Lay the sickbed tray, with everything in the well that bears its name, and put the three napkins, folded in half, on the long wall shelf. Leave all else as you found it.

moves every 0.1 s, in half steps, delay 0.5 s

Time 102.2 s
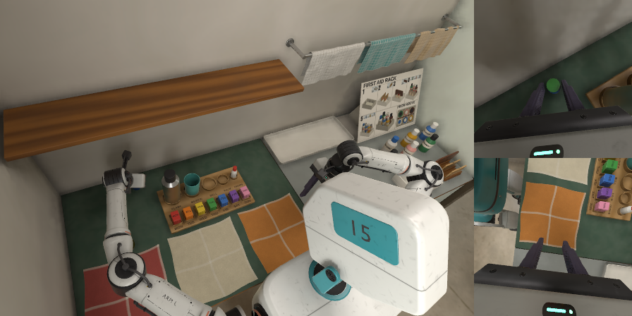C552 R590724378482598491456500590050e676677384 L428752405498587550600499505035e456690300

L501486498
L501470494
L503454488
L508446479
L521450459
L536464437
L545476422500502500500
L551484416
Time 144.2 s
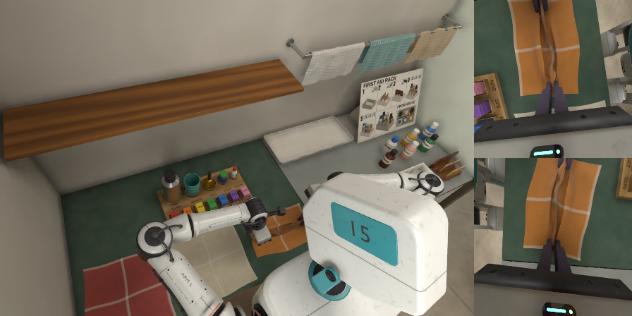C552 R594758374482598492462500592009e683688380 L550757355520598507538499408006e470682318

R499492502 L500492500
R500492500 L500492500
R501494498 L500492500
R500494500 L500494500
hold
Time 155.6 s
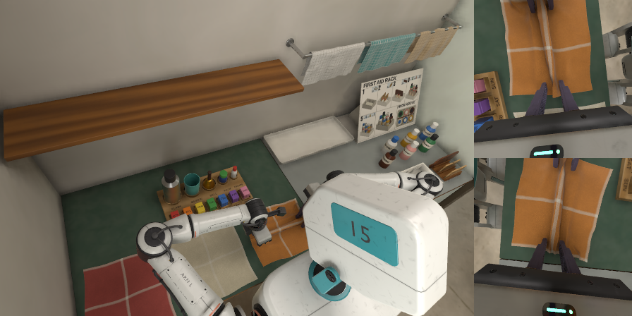C552 R594758375482598491459500591032e682689380 L550757355519598508541500409031e469682318

hold
L499502502
hold
R500504500500500500493 L499502502500500500495
hold
L500502500
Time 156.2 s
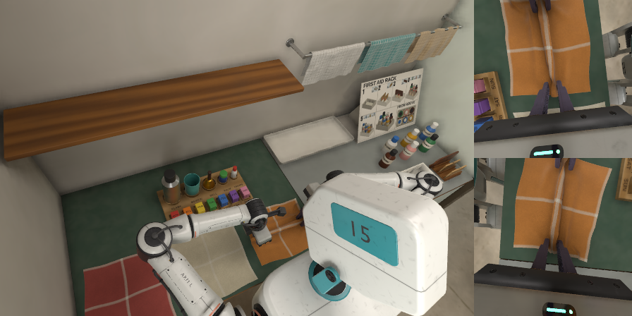C552 R594758375482598492459500591021e682689380 L550757355519598508541500409020e469682318

hold
R500504500500500500495 L500502500499500502494
hold
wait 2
R500504500500500500497 L500502500500500500497
hold
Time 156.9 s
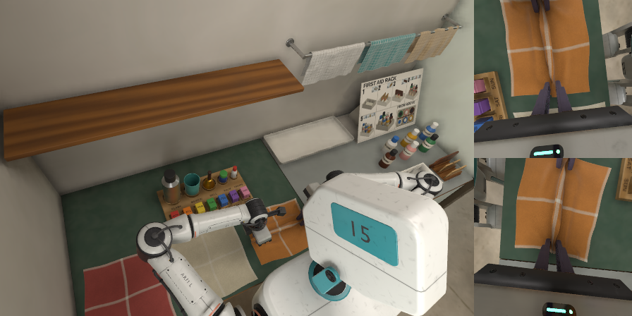C552 R594758375482598492459500591015e682689380 L550757355519598508541500409015e469682318

hold
hold
R499504502500500500495 L500502500500500500495
hold
hold
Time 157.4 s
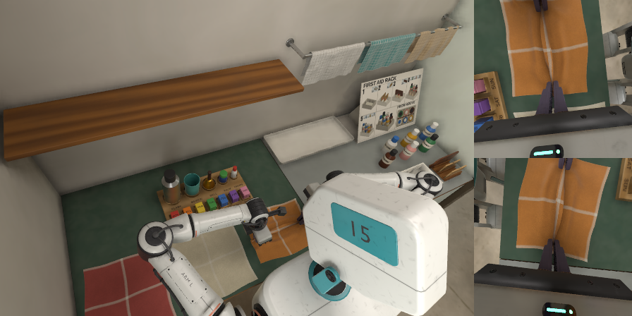C552 R594758375482598492459500591005e682689380 L550757355519598508541500409005e470682319

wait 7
R502498501 L500496500
R502494501 L500492500
R500492500e503492499 L500490500
R500490500e500490500 L497488501
R500490500 L499488502
R500490500 L500490500
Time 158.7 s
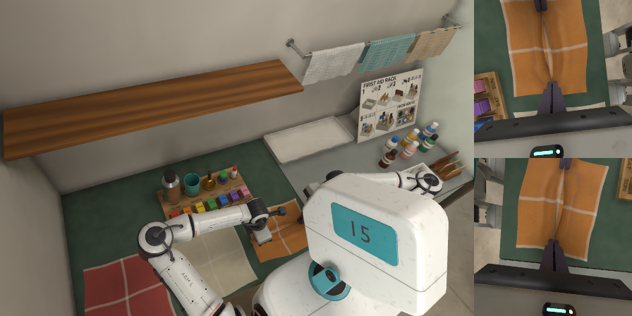C552 R594758375482598492459500591002e682689381 L550757355518598508541500409002e470682318

R500488500 L500488500
R500488500 L500488500
R500490500 L500490500
R502492501 L500492500
R502494501
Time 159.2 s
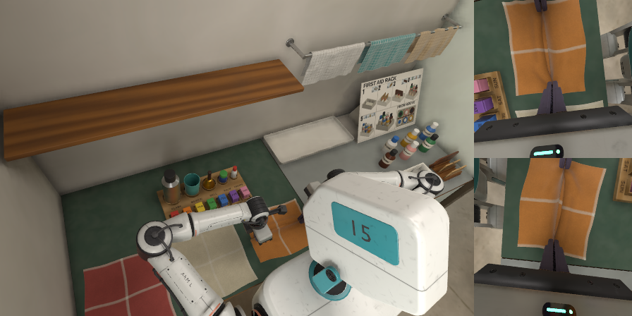C552 R594756375482598492459500591002e682688380 L550755355519598508541500409002e470680318

R500498500
L500500500
hold
R500500500 L500498500
R500494500 L500492500
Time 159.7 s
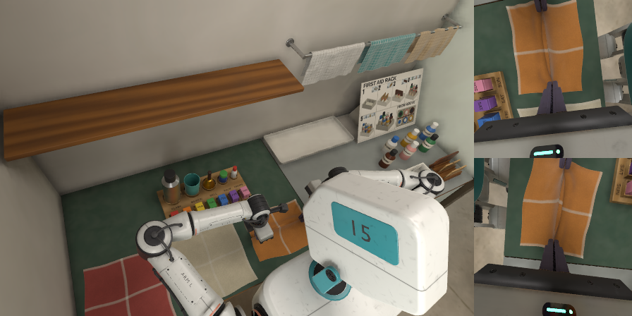C552 R594753375482598492459500591002e682687380 L550752355518598508541500409002e470679318

R500486500 L499486502
R499476502 L499480502
R498470503 L499474502
R499470502 L498470503
R499468502 L499468502
R499468502 L499466502
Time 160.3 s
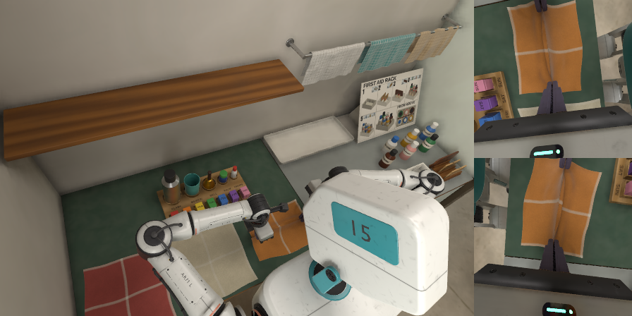C552 R594752375482598492459500591002e682687380 L550751355519598508541500409002e470679318

R498468503 L496466502
R500468504 L498468503
R499468502 L499468502
R499468502 L499468502e501480494
R499468502e497484501 L499468502e501480494
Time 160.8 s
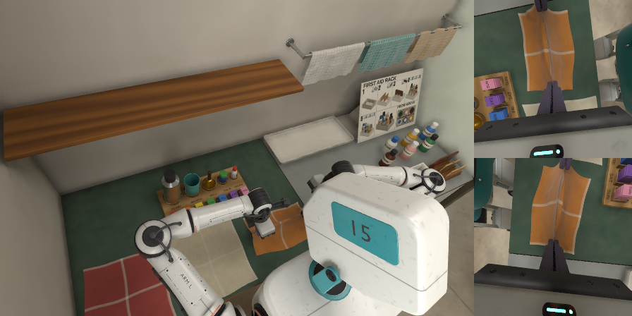C552 R594744376482598492459500591002e681684380 L550744356519598508541500409002e470675317

R499468502 L498468503e502484497
R498468503 L498468503e502486497
R498470503 L499470502e502486497
R498472503 L499472502e502488497
R499480502 L499478502e500488496
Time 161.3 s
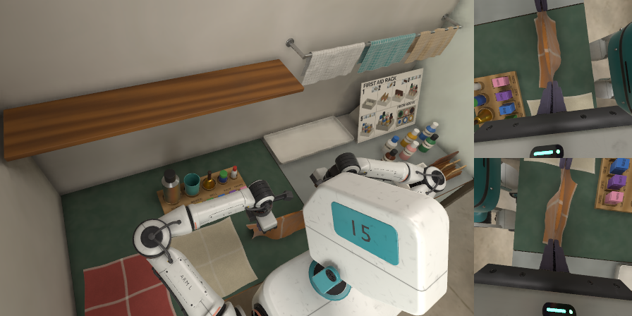C552 R593735376482598492459500591002e680682381 L549734357519598508541500409002e470671316

R500486500 L499486502
R500492500 L500492500
hold
hold
hold
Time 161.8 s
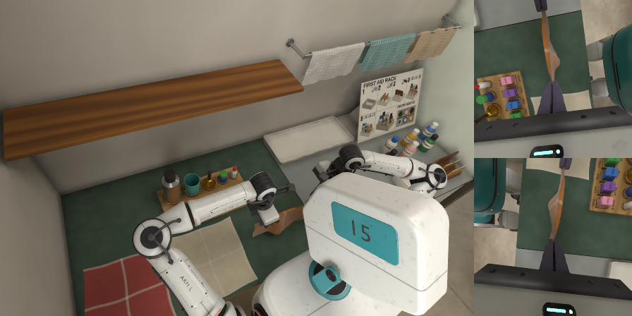C552 R593726377482598492459500591002e679678382 L549725357519598508541500409002e471666315

hold
hold
hold
hold
hold
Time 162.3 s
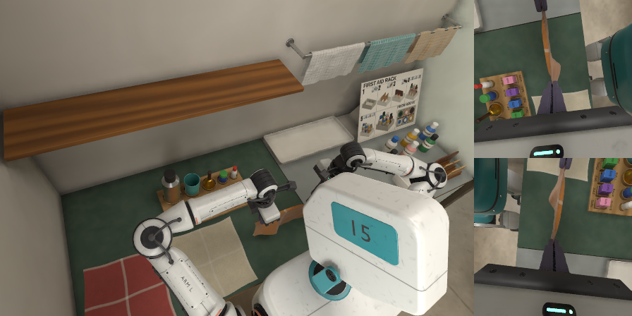C552 R593724377482598492459500591002e678677382 L549723357518598508541500409002e472665315

hold
hold
hold
hold
hold
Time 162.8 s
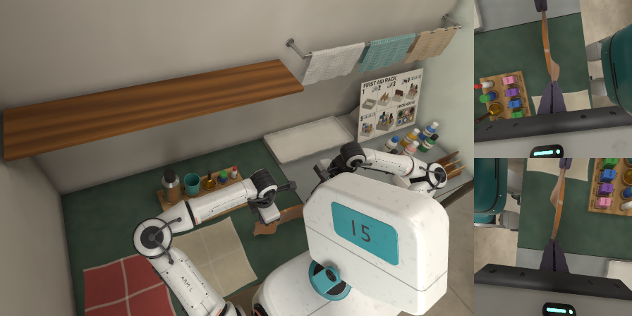C552 R593724377482598492459500591002e678677382 L549723357518598508541500409002e471665315

R500494500 L500494500
R500484500e501486498 L500484500e498486499
R500474500e503472499 L500474500e497474501
R500464500e503462499 L500464500e497464501
R500456500e500458500 L500456500e498458499
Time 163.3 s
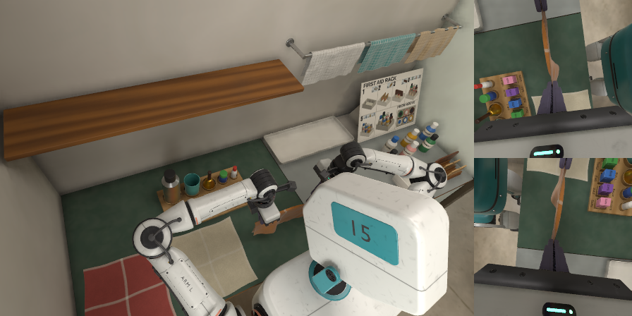C552 R593724377482598492459500591002e678677382 L549723357519598508541500409002e471665315

R500448500e500456500 L500448500e501454498
R500452500e500460500 L500452500e501458498
R502464501e500466500 L500462500e498464499
R502464501e500464500 L500464500e498464499
R500464500e501462498 L500464500e498464499
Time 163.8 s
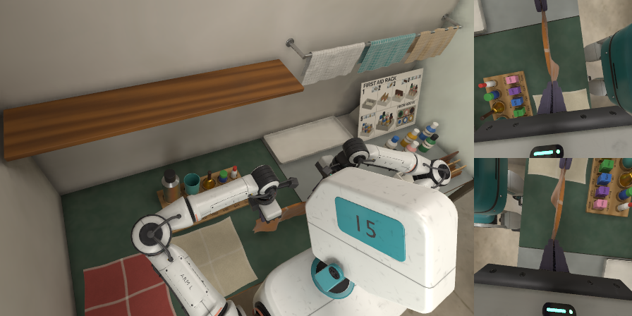C552 R593718377482598492459500591002e678672382 L549718357519598508541500409002e471660315

R500468500e500466500 L500468500e498468499
R500468500e500470500 L500470500e498468499
R500470500e502470501 L500470500e498468499
R500468500e502468501 L500468500e497468501
R500464500e503462499 L500462500e498464499
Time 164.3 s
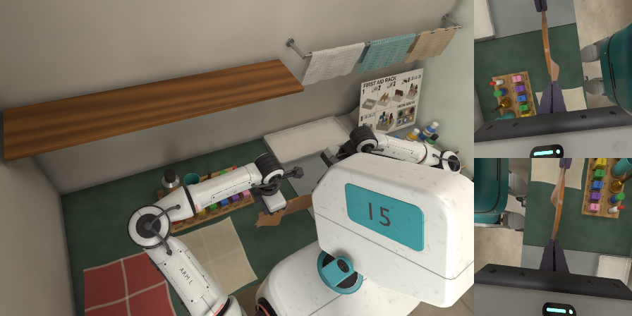C552 R593706377482598492459500591002e678661382 L549705358519598508541500409002e472648314

R500464500e501462498 L500462500e498462499
R500462500e500464500 L500462500e498462499
R500464500e500464500 L500466500e498464499
R500464500e500466500 L500466500e498466499
R500466500e500468500 L500466500e498468499
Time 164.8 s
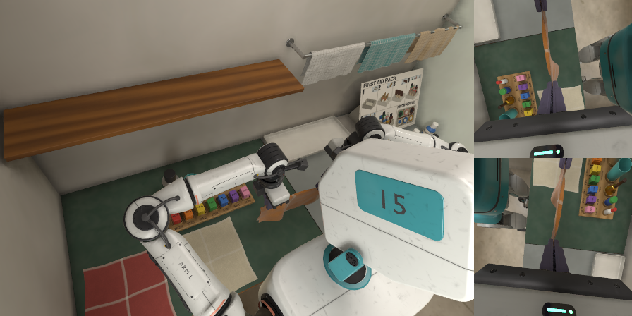C552 R593697377482598492459500591002e678651382 L549696358519598508541500409002e472639315

R500468500e503468499 L500466500e498468499
R500470500e503468499 L500468500e498468499
R500468500e503468499 L500470500e498468499
R500468500e500468500 L500468500e498468499
R500468500e502468501 L500468500e498468499
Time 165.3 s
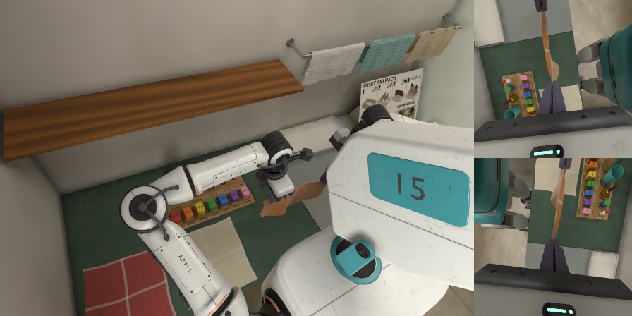C552 R593687377482598492459500591002e678641382 L549686357519598508541500409002e472629314

R500476500e503470499 L500476500e497470501
R500486500e504478498 L500488500e497480501
Le497492501
hold
hold
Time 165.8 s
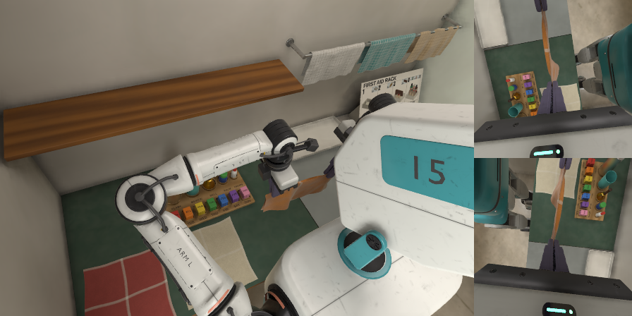C552 R593678377482598492459500591002e678632382 L549677357519598508541500409002e472620314

hold
hold
hold
hold
hold
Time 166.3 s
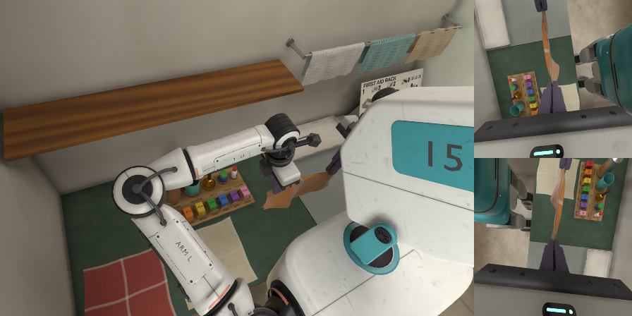C552 R593674377482598492459500591002e678627382 L549674358519598508541500409002e471615315

hold
R499494506502500501500 L497492505503500499500
R495486511505500503500 L495486511506500501500
R491478518510500503500 L491478518507500504500
R490470524513500506500 L488470523510500506500
R486462531515500507500 L487462529515500507500
R483456536516500508500 L484454535519500507500
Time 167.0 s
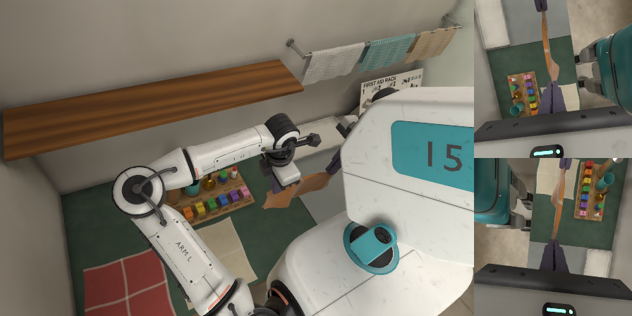C552 R593674377482598492459500591002e678627382 L549674358519598508541500409002e471615315

R479448541521500508500 L479448541523498509500
R479444546524500510500 L477444545523498512500
R479442550524500510500 L479440546523500512500
R477440549523498512500 L480440549524500510500
R478442548523498512500 L477442549524498510500
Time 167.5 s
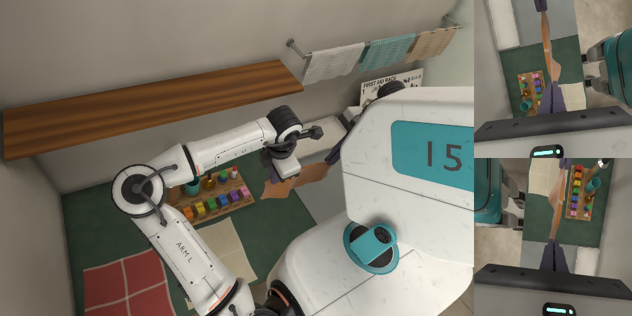C552 R590667383477597501459490591002e677625382 L546666363515597517540509409002e472612314

R478442548524500510500 L478442548524498510500
R478442548524500510500 L478442548523500512500
R479442550524500510500 L478442548523500512500e510476487
R479444550525500513500e498488496 L477446549524498510500
R479448550525500513500 L477450549524498510500
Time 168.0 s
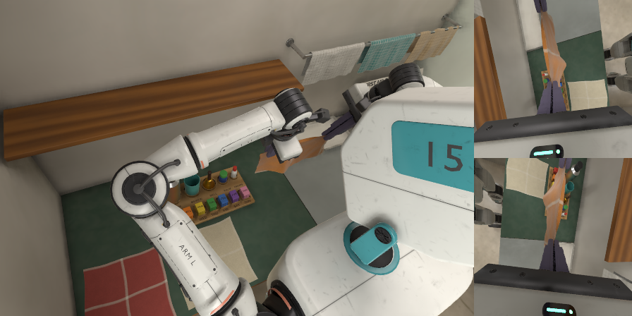C552 R584652396468593520461468586002e674620383 L541651375506593537539533414002e474604311

R479454550524500510500 L477452549524500510500
R476458551524500510500 L477456549523500512500
R476462551523498512500 L476460551523500512500
R479466550523498512500 L479466550524498510500
R479470553523500512500 L479470550526498511500
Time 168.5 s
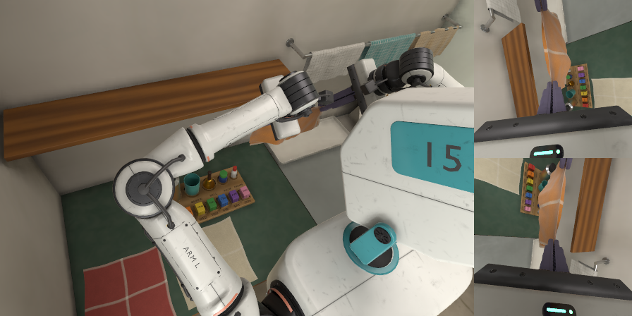C552 R578635409459582540465445576002e672617383 L534635389496582557535555424002e477598308

R477476554524500510500 L478474552526500511500
R476480555524500510500 L476480555524500510500
R475482557523500512500e503510502 L475484557522500511500
R474486562523498512500 L475488560522500511500
R473488563520498510500 L474490562521500508500
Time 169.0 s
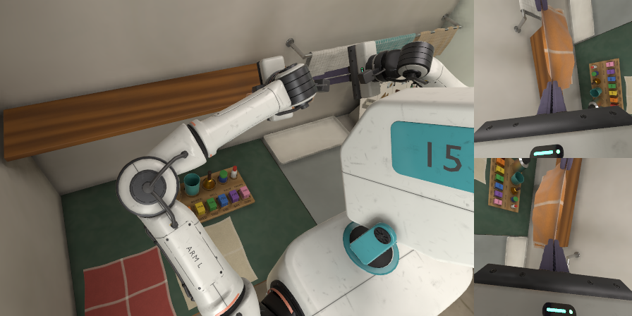C552 R571624424450566556471426561002e670617384 L528623403487567573529573438002e478597308

R471494562516500508500 L471494562516498508500
R472496561514500508500 L471496559513500506500
R475498557510500506500 L475498557511500505500e507512516
R476500555509500505500 L477502554510500503500
R477504554507500504500 L476502551507500504500
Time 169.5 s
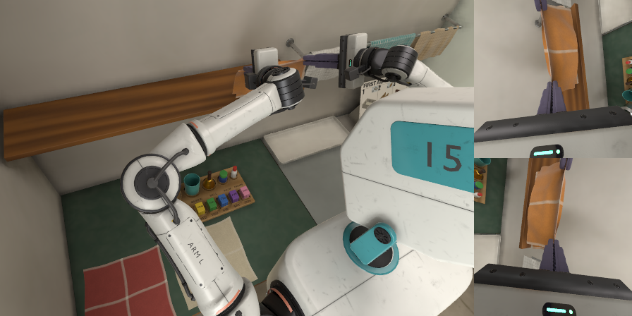C552 R564618440444547569479412543002e670620386 L521618419481547586520588456002e478599311

R477506549508500502500 L477504549505500503500
R481504542 L481504542506500501500
R484502535505500503500 L484502535506500501500
R487500525 L488502523
R492500516 L492500516502500501500
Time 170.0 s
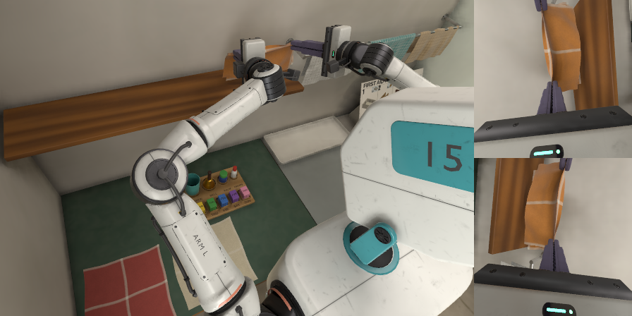C552 R556617456442536573484407533002e664622390 L513617435478536591516593467002e480604316

R496500507 L496500507502500501500
L499500502
hold
hold
hold
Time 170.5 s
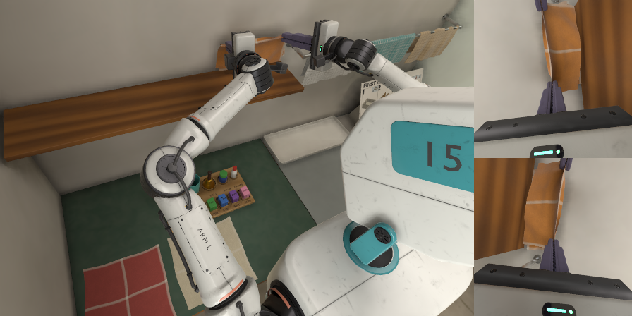C552 R551618467441531574486405528002e658624393 L508618446478532592514595471002e483608321

hold
hold
hold
R497502505 L497502505
R493504512 L491504511
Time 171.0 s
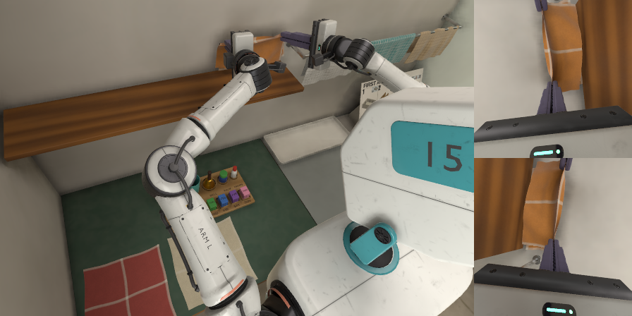C552 R550618468441531574486405528002e657624393 L508618447477531592513595472002e483608321

R489506519e486494503 L487506518
R488508520 L487508518
R492510509 L493512507
R499518497 L498516499
R506518490 L503518490
R507518488 L506518487
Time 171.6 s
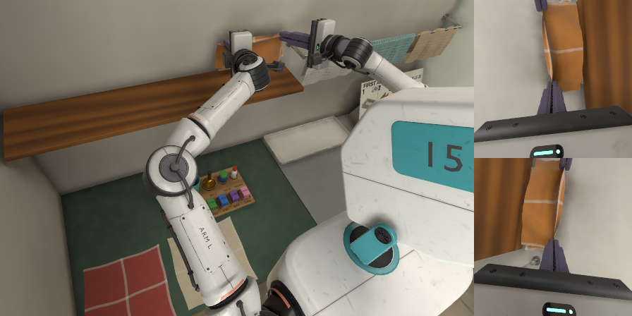C552 R549619470441531574486405528002e656624393 L506619449477531592513595471002e484609322

R507518485 L507518485
R507518485 L507518485
R508518484 L508516484
R510516483 L508516484
R509516482 L508516484
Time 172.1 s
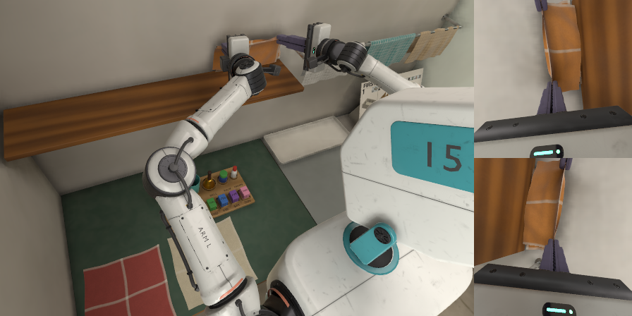C552 R549623470441531574486405528002e656625394 L506623449477531592513595472002e483611322

R508516484 L508518484
R508518484 L509518482
R509518482 L509518482
R509518482 L509518482
R508518484 L508518484
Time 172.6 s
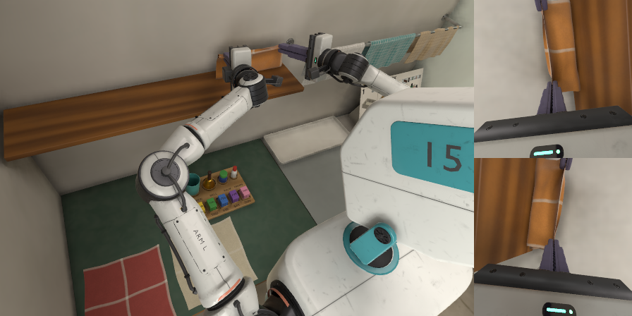C552 R551628466441531574486405528002e660627393 L508627445477531592513595472002e480612321

R508518484 L508518484
R509518482 L508516484e494498494
R509516482 L508516484e494498494
R508516484 L509516482e495502497
R507516485 L508518484e495504497
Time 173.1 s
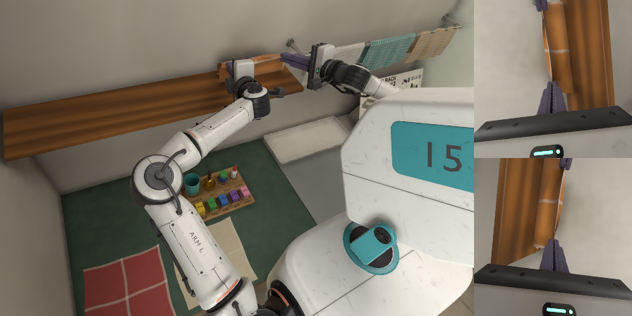C552 R553633461441531575486405528002e664630391 L510632440477531592513595472002e477613319

R507516485 L507516485
R507516485 L507514485
R507514485 L507514485
R507514485 L507514485
R508514486 L507514485
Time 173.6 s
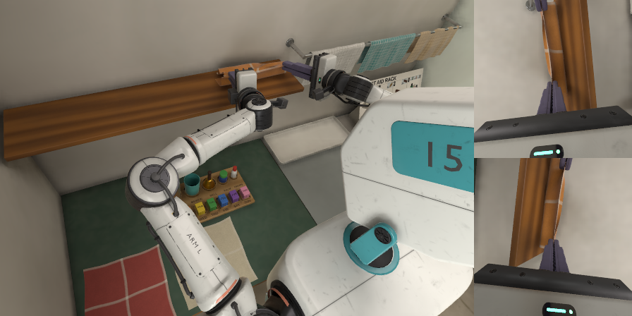C552 R555637456441531575486405528002e668632390 L513637435478531592513595472002e476614318

R507514488 L508514486
R507514488 L506514487
R506512487 L505514489
R507512488 L505512489
R506512490 L505512489
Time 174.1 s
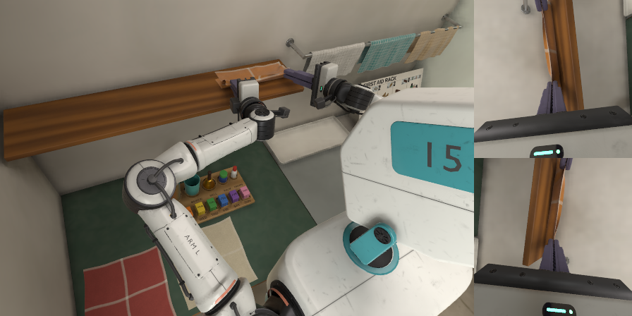C552 R557641452441531574486405528002e671634388 L514641431477531592513595472002e474615317

R505510491 L503510490
L503506495
R502508497 L502504497
hold
hold
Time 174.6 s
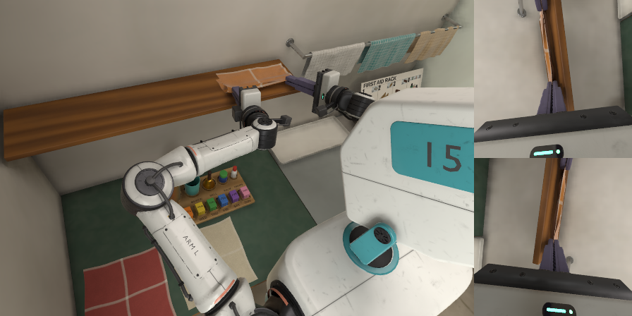C552 R559645449441531574486405528002e673636387 L516645427478531592513595472002e474616317

R501504498498502499514 L501500498498500499514
R501498498498502499512 L501496498498500499512
R500494500e497488501 L500490500
R499490502 L499488502
R498496499 L501498498
hold
R501498494 L503498495
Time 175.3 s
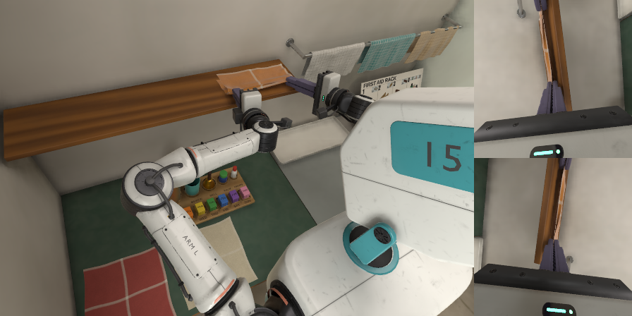C552 R560645448441529575487405527002e674636386 L517645427477530593513595472002e473617317

R505496489 L506498490
R509494485 L509494485
R511494481500500500505 L509494482500500500505
R510494480 L508494479
R508494479500500500503 L508494479500500500504
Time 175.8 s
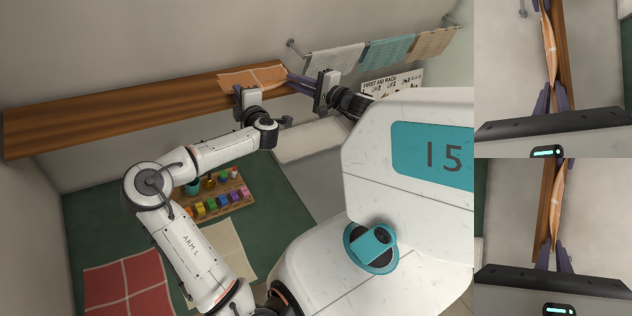C552 R560644448441530575487405528014e674635386 L517643427477531592513595472014e473616317

R510494480 L510494480
R511494481 L511494481
R510494480 L511494481e501486494
R508494479 L510494480
R510496480 L510494480
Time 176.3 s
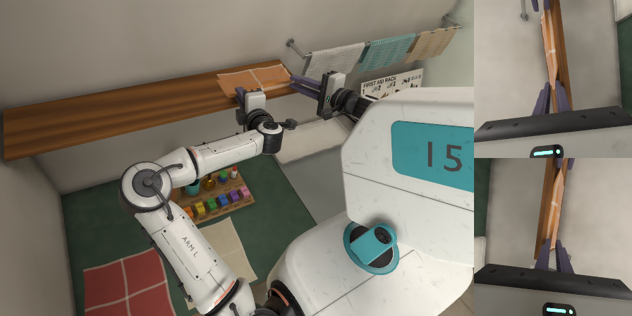C552 R562642444441530575487405528014e676634385 L519642422478531592513595472015e473615316

R509496482 L509494482500500500505
R507496485500500500505 L508496484
R506496487 L505498489
L503498495
L501498498500500500497
